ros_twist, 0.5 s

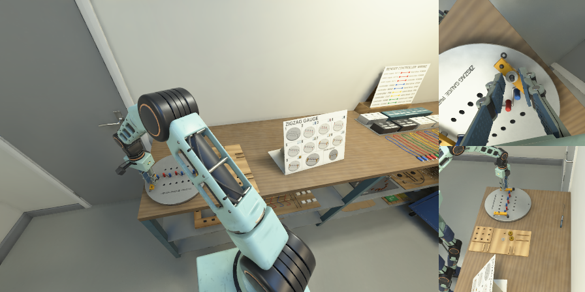R 484 369 54, 0 0 -100, 50 87 0, 28. Base. Camera 1 119 694, 71 -15 -69, -20 -98 0

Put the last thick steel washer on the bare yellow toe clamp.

twist: {linear: {x: 0.018, y: -0.139, z: 0.048}, angular: {x: 0.00, y: 0.00, z: 0.00}}
gripper: {position: 0.031}
cmd_vel: {linear: {x: 0.000, y: 0.000}, angular: {z: 0.000}}
